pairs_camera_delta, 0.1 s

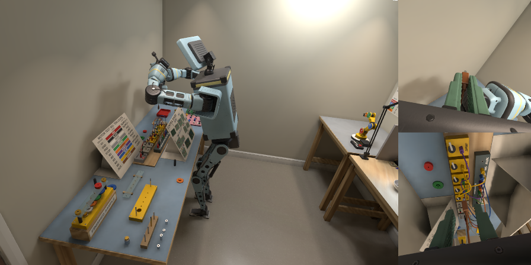R -334 -277 1870, -6 100 -4, 100 6 5, 32. L -348 -534 1741, -44 -24 86, 86 -37 34, 11. Base. Camera 995, 8 -87 -49

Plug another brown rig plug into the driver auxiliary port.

R: position x=+0 y=+9 z=-3 rotation rx=-0.7 ry=+0.4 rz=+1.2 | L: position x=+0 y=+0 z=+0 grip=-11 | base forward=+0 left=+0 turn_left=+0.0
